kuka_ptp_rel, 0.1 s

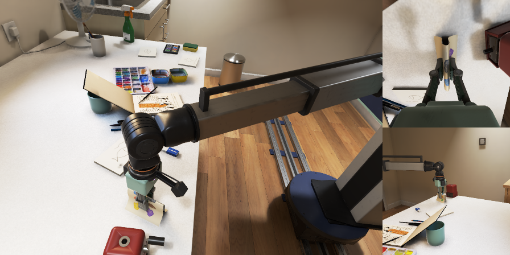R joints -28 86 267 275 0 -86 49, 935 468 39, 0 0 -100, 35 94 0, 12. Torso joints 593. Camera 844 788 564, -1 -77 -63, -99 -7 9

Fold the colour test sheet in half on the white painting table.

PTP_REL {A1 0.00, A2 0.07, A3 0.0, A4 0.0, A5 0.00, A6 -0.07, A7 0.00}
GRIP(6.9)
